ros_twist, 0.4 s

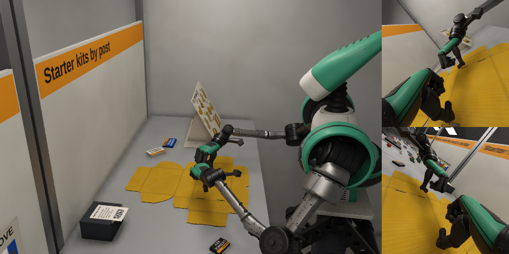R 509 -133 53, 21 41 -89, 41 79 46, 8, tips 16 16 107, 20 36 74, 6 44 74, -10 40 66, -21 39 60. L 489 -36 55, 25 -39 -89, -49 74 -46, 8, tips 16 -16 107, 20 -35 72, 6 -43 74, -10 -40 66, -21 -39 60. Base. Camera 190 1163 809, 26 -89 -38, -96 -28 0

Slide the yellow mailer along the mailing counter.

right_twist: {linear: {x: -0.003, y: 0.001, z: -0.104}, angular: {x: 0.00, y: 0.00, z: 0.01}}
right_gripper: {position: 0.008}
right_thumb: {thumb_x: 0.000, thumb_y: 0.000, thumb_z: 0.000}
right_index: {index_x: 0.000, index_y: 0.000, index_z: 0.000}
right_middle: {middle_x: 0.000, middle_y: 0.000, middle_z: 0.000}
right_ring: {ring_x: 0.000, ring_y: 0.000, ring_z: 0.000}
right_little: {little_x: 0.000, little_y: 0.000, little_z: 0.000}
left_twist: {linear: {x: -0.001, y: 0.001, z: -0.104}, angular: {x: 0.00, y: 0.00, z: 0.00}}
left_gripper: {position: 0.008}
left_thumb: {thumb_x: 0.000, thumb_y: 0.000, thumb_z: 0.000}
left_index: {index_x: 0.000, index_y: 0.000, index_z: 0.000}
left_middle: {middle_x: 0.000, middle_y: 0.000, middle_z: 0.000}
left_ring: {ring_x: 0.000, ring_y: 0.000, ring_z: 0.000}
left_little: {little_x: 0.000, little_y: 0.000, little_z: 0.000}
cmd_vel: {linear: {x: 0.000, y: 0.000}, angular: {z: 0.000}}
